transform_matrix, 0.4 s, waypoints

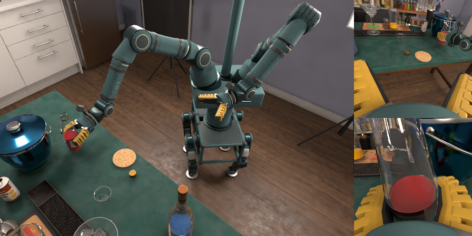R 481 -768 91, 74 -65 -17, -65 -76 8, 54. L 471 -202 210, 40 -90 -17, -91 -41 0, 87. Camera 1189 -386 869, -71 7 -70, 8 100 2
right matrix: 0.180 -0.647 0.741 0.481 -0.052 -0.759 -0.649 -0.768 0.982 0.078 -0.170 0.091; gripper: 0.054
left matrix: 0.073 -0.912 0.403 0.471 -0.157 -0.409 -0.899 -0.202 0.985 0.002 -0.173 0.210; gripper: 0.087

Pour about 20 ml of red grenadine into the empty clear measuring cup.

right matrix: 0.290 -0.561 0.775 0.539 0.169 -0.767 -0.619 -0.754 0.942 0.310 -0.128 0.106; gripper: 0.045
left matrix: 0.072 -0.912 0.403 0.471 -0.157 -0.409 -0.899 -0.202 0.985 0.002 -0.173 0.210
